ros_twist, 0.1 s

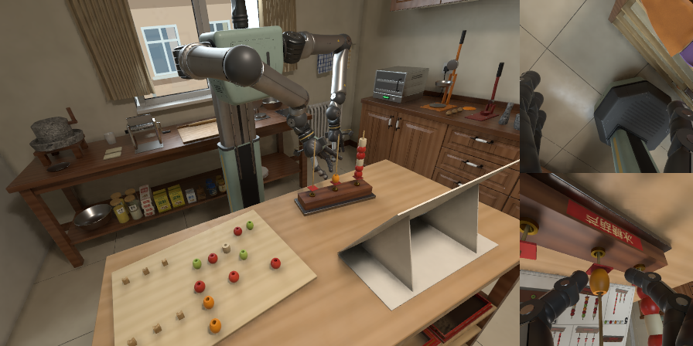R 470 73 954, 51 20 -84, -37 93 0, 38, tips 0 -29 145, 23 101 131, 0 27 147, -23 97 134. L 207 441 810, 17 2 -99, 49 -87 7, 126, tips 0 76 145, 23 -74 147, 0 -74 147, -23 -74 147. Base. Camera 1011 -546 1431, -75 44 -50, 55 83 -9

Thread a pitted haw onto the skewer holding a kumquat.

right_twist: {linear: {x: -0.117, y: -0.113, z: -0.001}, angular: {x: -0.01, y: 0.01, z: 0.05}}
right_gripper: {position: 0.041}
right_thumb: {thumb_x: 0.000, thumb_y: 0.000, thumb_z: 0.000}
right_index: {index_x: 0.000, index_y: 0.000, index_z: 0.000}
right_middle: {middle_x: 0.000, middle_y: 0.000, middle_z: 0.000}
right_ring: {ring_x: 0.000, ring_y: 0.000, ring_z: 0.000}
left_twist: {linear: {x: 0.000, y: 0.000, z: 0.000}, angular: {x: 0.00, y: 0.00, z: 0.00}}
left_gripper: {position: 0.126}
left_thumb: {thumb_x: 0.000, thumb_y: 0.000, thumb_z: 0.000}
left_index: {index_x: 0.000, index_y: 0.000, index_z: 0.000}
left_middle: {middle_x: 0.000, middle_y: 0.000, middle_z: 0.000}
left_ring: {ring_x: 0.000, ring_y: 0.000, ring_z: 0.000}
cmd_vel: {linear: {x: 0.000, y: 0.000}, angular: {z: 0.00}}
